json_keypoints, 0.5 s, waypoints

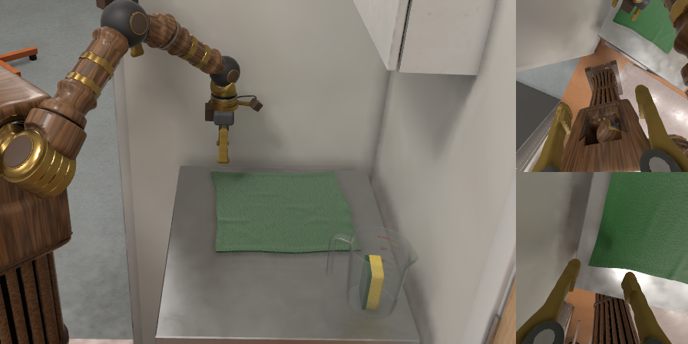R 547 -194 89, 0 0 -100, -68 -73 0, 68. L 360 -58 373, 0 1 -100, 0 -100 -1, 100. Camera -412 -1168 895, 63 56 -54, 69 -72 5
{"right": {"points": [547.1, -193.5, 209.1, 577.2, -161.5, 89.1, 517.2, -225.9, 89.1]}, "left": {"points": [359.6, -58.8, 492.9, 359.6, -118.0, 372.5, 359.6, 2.0, 373.3]}}

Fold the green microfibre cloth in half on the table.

{"right": {"points": [541.5, -179.7, 138.4, 559.2, -161.0, 18.4, 524.2, -198.6, 18.4]}, "left": {"points": [359.4, -58.6, 493.0, 359.6, -118.0, 372.6, 359.5, 2.0, 373.3]}}
